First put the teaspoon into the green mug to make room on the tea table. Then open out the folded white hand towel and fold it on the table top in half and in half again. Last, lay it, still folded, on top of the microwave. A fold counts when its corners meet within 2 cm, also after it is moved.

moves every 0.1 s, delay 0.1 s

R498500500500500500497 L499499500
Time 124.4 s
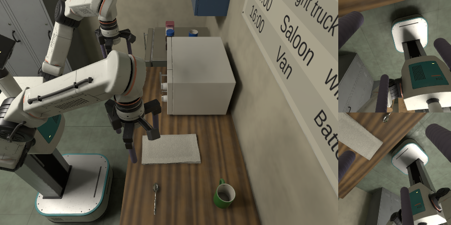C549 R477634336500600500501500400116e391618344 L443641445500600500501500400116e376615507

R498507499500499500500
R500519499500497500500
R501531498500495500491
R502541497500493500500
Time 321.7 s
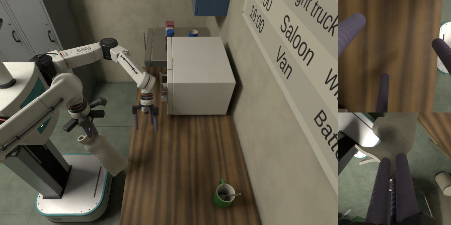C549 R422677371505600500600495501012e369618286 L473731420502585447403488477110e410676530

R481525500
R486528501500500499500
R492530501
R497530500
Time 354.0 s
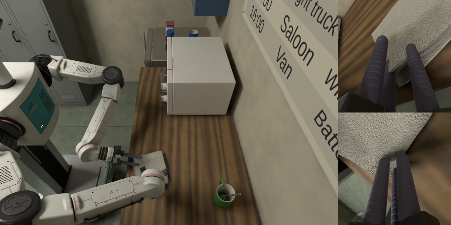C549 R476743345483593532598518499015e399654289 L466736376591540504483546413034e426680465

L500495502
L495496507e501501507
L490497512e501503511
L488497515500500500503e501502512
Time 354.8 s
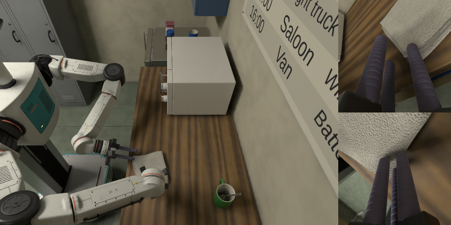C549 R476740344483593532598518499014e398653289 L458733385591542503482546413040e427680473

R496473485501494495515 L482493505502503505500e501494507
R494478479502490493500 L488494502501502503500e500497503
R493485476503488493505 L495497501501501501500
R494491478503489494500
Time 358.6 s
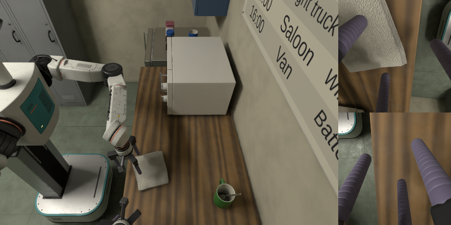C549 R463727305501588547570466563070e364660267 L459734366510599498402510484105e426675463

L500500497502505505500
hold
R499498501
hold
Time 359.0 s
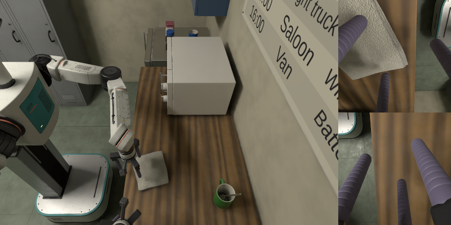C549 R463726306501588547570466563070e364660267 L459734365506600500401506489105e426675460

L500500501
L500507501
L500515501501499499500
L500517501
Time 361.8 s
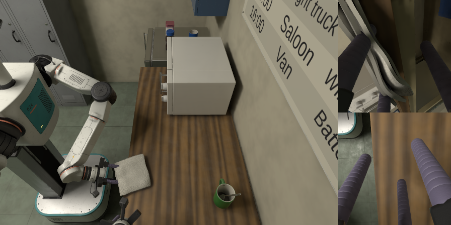C549 R463726305501588547570466563070e364660267 L446752361588546511454589494077e419684439

hold
hold
L498501501
hold
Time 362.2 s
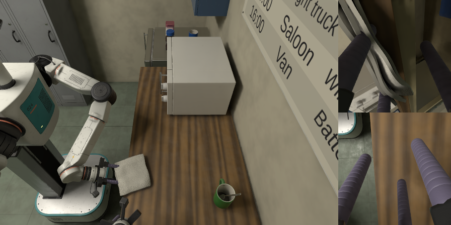C549 R463726305501588547570466563070e364660267 L446752361588546511455589495077e419684439

hold
L497497500500500501495
L496494500500500501490
L495492501500500501490
L494489501500500500490e500499500
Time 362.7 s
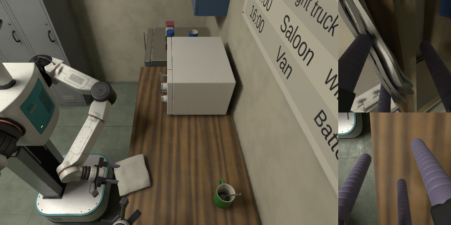C549 R463726305501588547570466563070e364660267 L445750360588547511454589495067e419682439

L495488500500500500490
L496489501500500500490
L500490501500500500490
L503491501500500500473
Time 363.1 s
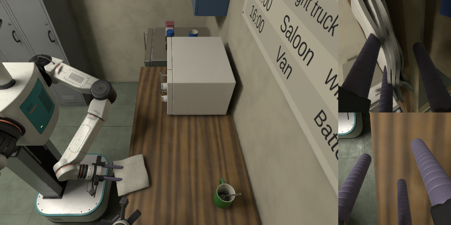C549 R463726305501588547570466563070e364660267 L444746360588547511454588495047e420680440

L505492502
L504494502
hold
hold
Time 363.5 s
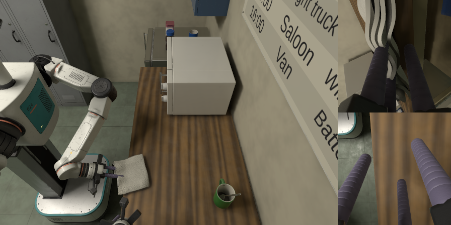C549 R463726305501588547570466563070e364660267 L446743361588547511454588495028e420679441

hold
hold
hold
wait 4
R498501510498506504492
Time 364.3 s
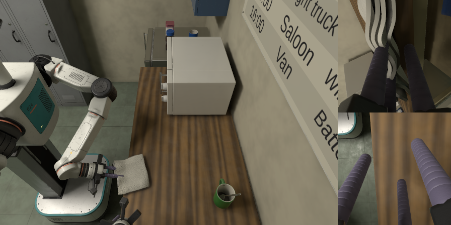C549 R463726305501588547570466563070e364660267 L446744361588547511454588495028e420679440

R496503519497511507484
R495504523496513509500
R495504524496514510489
R496504524496514509500
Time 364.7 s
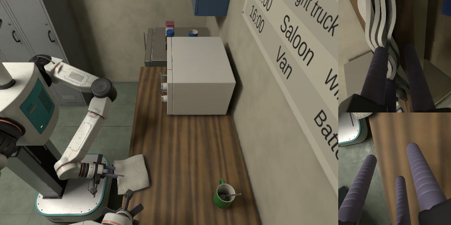C549 R461728315498591542584479549045e367658269 L446744361588547511454588495028e420679440

R496504523496514509492
R495504523496514510500
R495504524496514510492
R495504524496514509500
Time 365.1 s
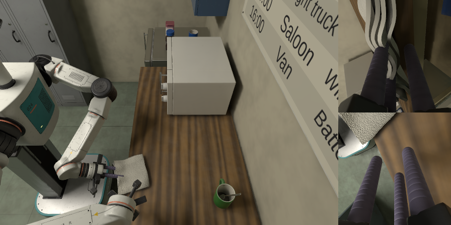C549 R460731325493593537595496530029e372656271 L446744360588547511454588495028e420679440

R495504524496514509492
R495504524496514509500
R495504524496514509493
R495508523496512509500
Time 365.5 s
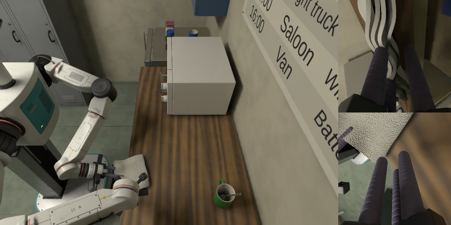C549 R458733335487594533599511509014e378653274 L446744361588547511454588495028e420679440

R496512520497510507500
R497514514499506504500
R497516507500502501500
R498515502
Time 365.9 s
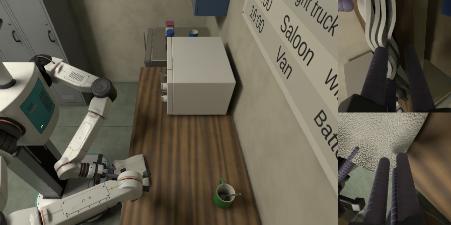C549 R457740341483593532598518499014e383654277 L446744361588547511454588495028e420679440

R499512501
R499506501
L499499502500500500490
L500499504500502500490
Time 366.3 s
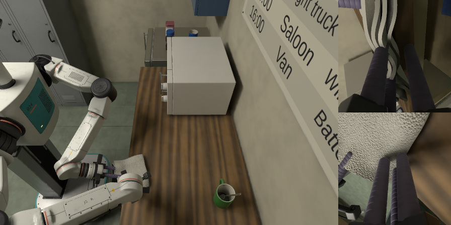C549 R457743341483593532598518499014e384655277 L446743361588547511454588495028e420679440

L500498507500504500500
L499498509499504500500
L499499509499503500509
L500499508500504500500
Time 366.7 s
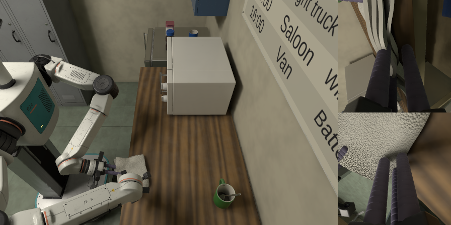C549 R457743341483593532598518499014e384655277 L446743364588547505453588497030e422677445

L500498507500504500500
L500498505
hold
hold
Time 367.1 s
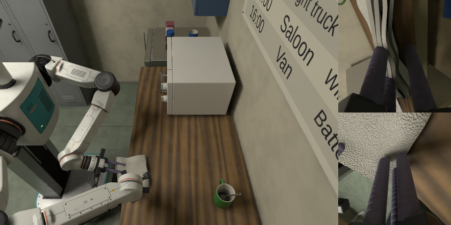C549 R457743341483593532598518499015e384655277 L446743365588547502453588499030e423676449

hold
L499500504500500500497e501504504
L499500506500499500492
L499498506
L499496505500500500490
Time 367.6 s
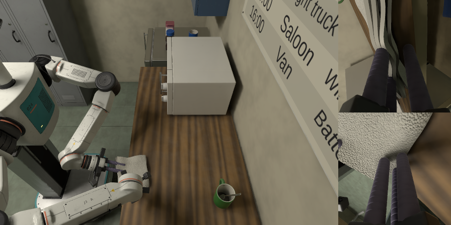C549 R457743341483593532598518499015e384655277 L446743367588547503453588499024e424676450

R499501500 L499496505500500500490
L499496505500500500490
L499496503500500500491
L499497502500500500491
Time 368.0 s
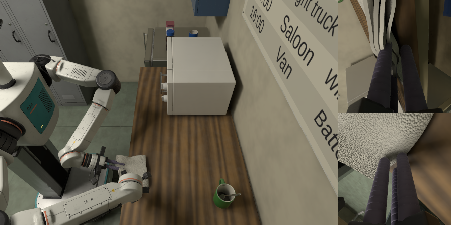C549 R457743341483593532598518499015e384655277 L446742368588547502453588499017e424675451

L499498502500499500491
L499499502500499500491
hold
hold
L498499501
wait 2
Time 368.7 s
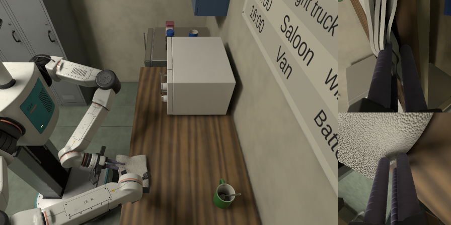C549 R457743341483593532598518499015e384655277 L446742368588547503453588499017e424675451

hold
hold
R499489496
R499478491500499499510
R495474489502497496500
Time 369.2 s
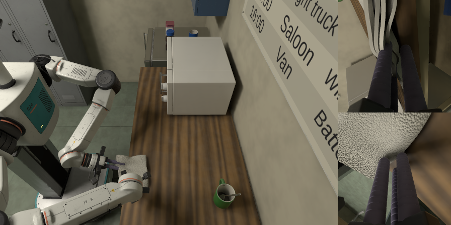C549 R457740340484593532598518499014e382654276 L447742368588547503453588499017e424675451

R489475488504494492523 L499497501
R486480488506491489500 L501488501e502497506
R485486489507490488514 L504478501e502492506
R485488490507490488500 L509472501e503487509
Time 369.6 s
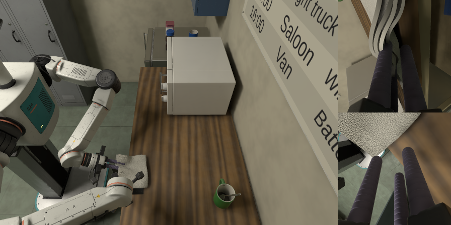C549 R452731334492592538599504510043e366658269 L447738368588547503453588499016e424673452

R485488490507490488513 L511468501499500501500
R485488491508490489500 L513466502e503484513
R484489491508490489514 L514464502500500501500e502487511
R484489490507490488500 L514464503500500502500e502487513
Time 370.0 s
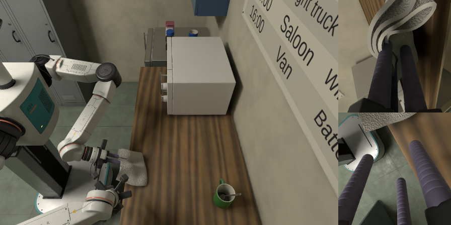C549 R446726329503587548595484525068e350667264 L453724369587549503451587499016e426665458

R484488490507490488513 L513465503500500502500e501486511
R484487491508490488500 L511463504499500502500e500485510
R484488491508490488510 L509464505499500503500e500485511
R485489492506491489500 L508470505500500503500e500489509
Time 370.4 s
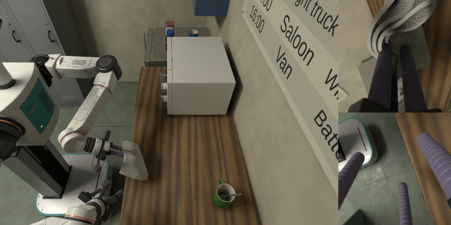C549 R439721324511580559586462535095e335677263 L458708370585552502448585498016e426658464

R488490493505493491500 L506478504500500502500e500493506
R493495496503496496500 L502488502e500498502
R498498499501498499500 L500496501
R499499501
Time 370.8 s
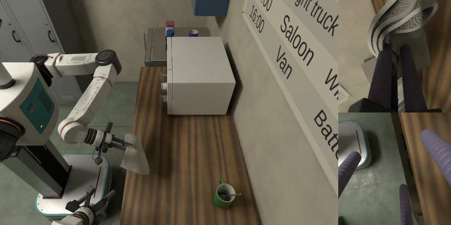C549 R435718322513574565577451540099e330681263 L461701371584554502446584499016e426656465

hold
hold
hold
L498498501
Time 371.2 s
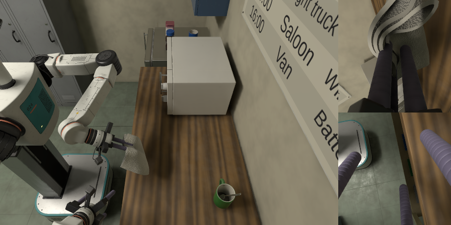C549 R435718322513574566577451540099e330681263 L461701371584554503446584499016e426656465

L498498501
hold
hold
hold
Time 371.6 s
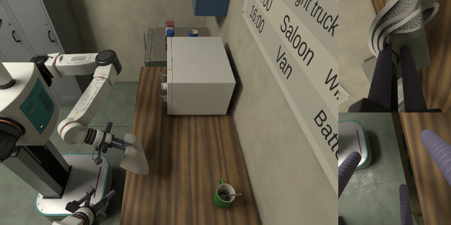C549 R435718322513574566577451540099e330681263 L461701371584554503446584499016e426656465

hold
hold
hold
hold
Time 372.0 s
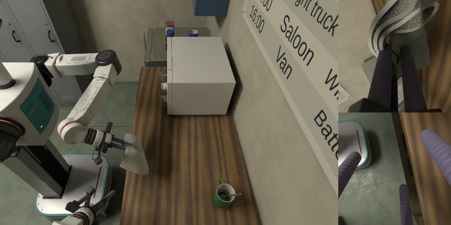C549 R435718322513574566577451540099e330681263 L461701371584554503446584499016e426656465

hold
hold
hold
hold
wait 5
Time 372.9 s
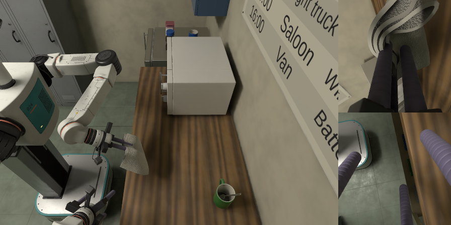C549 R435718322513574566577451540099e330681263 L461701371584554503446584499016e426656465

L503486505
L509473510e499489510
L513462515500499499500e499487515
L516455518500499498500e499488518
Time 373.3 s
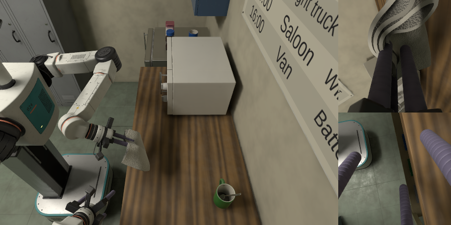C549 R435718322513574566577451540099e330681263 L465691374584554503446584498016e425651470

L517452518499499498500e498487518
R499499501 L519454519499499498500e497486518
L521456522500500497500e498492519
L524460526500500497500e498495521
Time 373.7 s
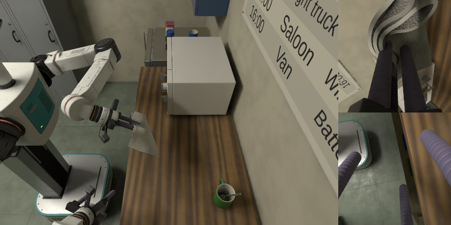C549 R435718322513574566577451540099e330681263 L473670383586551503449586498016e424646479

L528465530e498498524
L529469531500500498500e499503523
L531474533500500497500e499506523
L533479535e498507525
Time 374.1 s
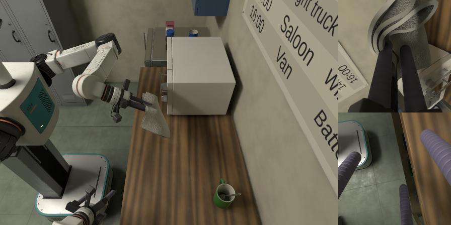C549 R435718322513574566577451540099e330681263 L487657396587549504451587498016e423646490

L533481536499500498500e498509523
L534481537499500497500e497508523
L534484537500500497500e497507520
L534485537e497508518
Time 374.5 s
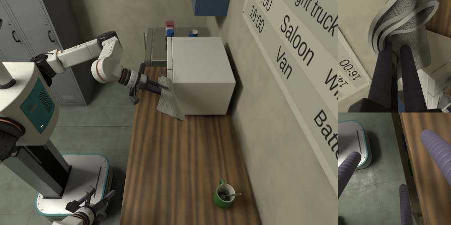C549 R435718322513574566577451540099e330681263 L503649413588547504453588498016e422649501

L533487537500500498500e497508516
L533488539500500497500e496507517
L533490539e496507516
L533492540499500498500e497507513
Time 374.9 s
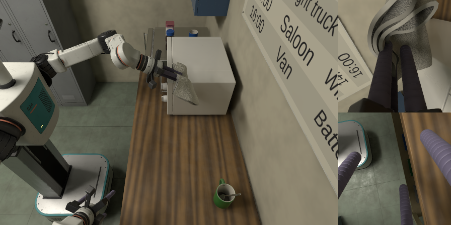C549 R435718322513574566577451540099e330681263 L519645429589545504455589498016e420651508

L533494540499500498500e496507513
L533495540500500498500e497506510
L532497541500500498500e497507510
L532499540499500498500e497507509
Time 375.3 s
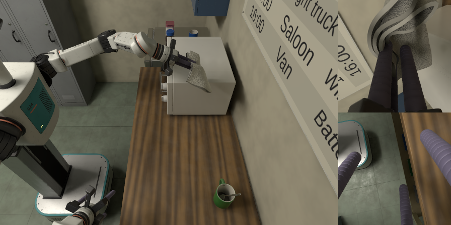C549 R435718322513574566577451540099e330681263 L534643447590543504457590498016e418654514

L532500541499500498500e498507506
L532501541500500498500e499506503
L531501541500500498500e500505501
L531500540500500498500e502503497
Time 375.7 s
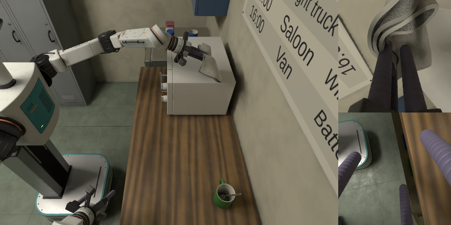C549 R435718322513574565577451540099e330681263 L549644465591542504458591498016e417656516

L531500541500500498500e503502494
L531501540e503501490
L526505538499500498500e504502491
L519510534e501506496
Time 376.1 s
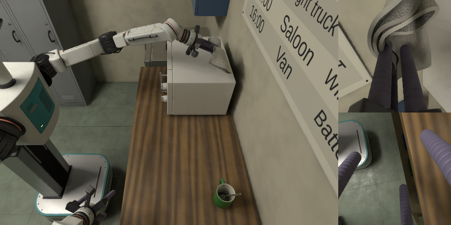C549 R435719322513574565577451540099e330681263 L563646483591540504460591498016e419656513

L504517525e498511508
L490522515500500499500e493517520
L480523508
L474521504499500501500
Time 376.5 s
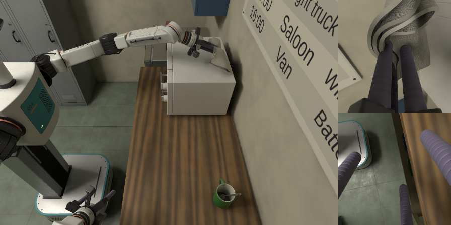C549 R435718322513574566577451540099e330681263 L561655491592539504461592498016e415662522

L470518503499500503500
L467516503500500504500
L465514504500500505500e483507523
L464512505499501506500e484506521
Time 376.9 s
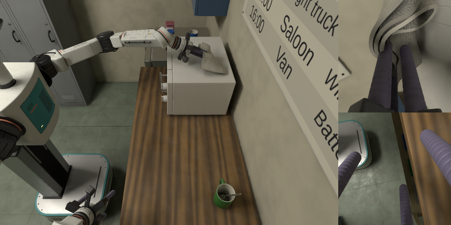C549 R435718322513574566577451540099e330681263 L547663492590543505457590498016e407666534

L465512506499501508500e485503518
L467512508499500509500e488500514
L470512510499500508500e488501513
L473511511499500507500
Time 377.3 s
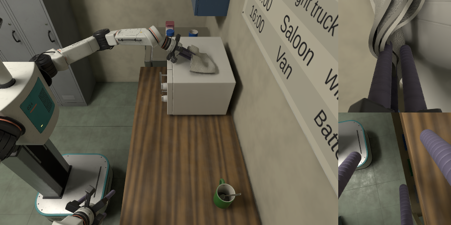C549 R435718322513574566577451540099e330681263 L533668495585552504448585498016e399667542

L476511512500500506500
L479508512500500506500
L482507513499500505500
L485506513499500504500
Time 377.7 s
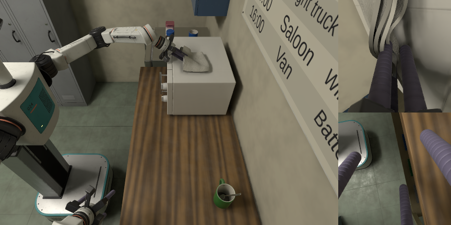C549 R435718322513574566577451540099e330681263 L524673500581559504441581497016e393666548

L487505512500500503500
L489504512500500503500
L493502507
hold
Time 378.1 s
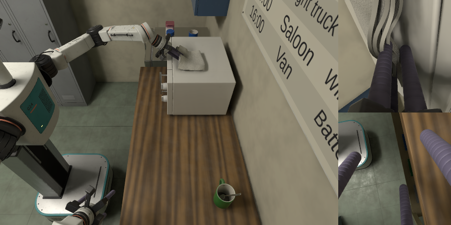C549 R435718322513574565577451540099e330681263 L519675505579561503439579497016e389666551

L499500501
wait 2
L499499501500500500512
L499499501500500500524
L500498501
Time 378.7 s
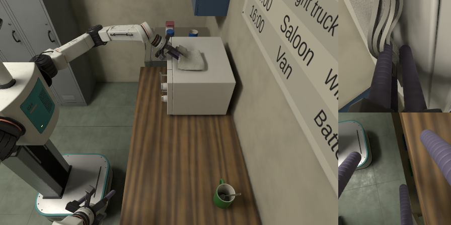C549 R435718322513574565577451540099e330681263 L519675505579561503439579497028e389666551

L501496501
hold
L499497501
L493498505e498505502
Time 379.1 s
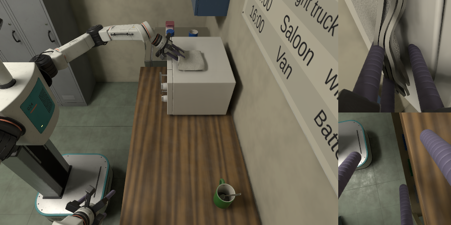C549 R435718322513574565577451540099e330681263 L520674505579562503438579497040e390666551

L485499510
L480499513
L479497514500500500508
L478495516
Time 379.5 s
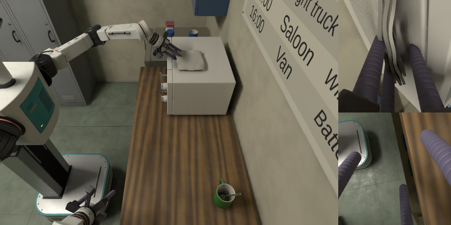C549 R435718322513574566577451540099e330680263 L514673509579561503439579497040e383667555

L478494518500502498539
L480489522500504495500
L482485526500506492538
L485485524500506492500
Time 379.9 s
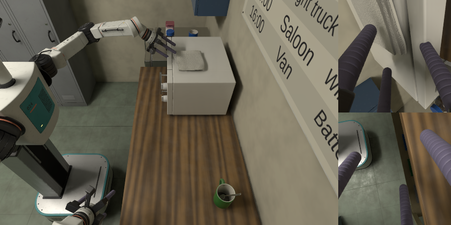C549 R435718322513574566577451540099e330680263 L505670517582557500443582500085e369667562

L488487520500505493500
L494492510
L498497503499501499500
hold
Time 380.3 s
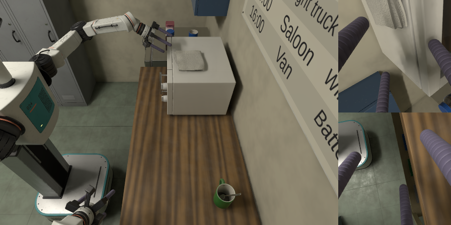C549 R435718322513574565577451540099e330680263 L501665524586550495450587503100e361667565

L499500500500500500500
R498497502500500499496 L499498500500501501483
R499491512499498497500 L506491499501504503500e515500495
R501483523497496494490 L514483497501508506465e528499490
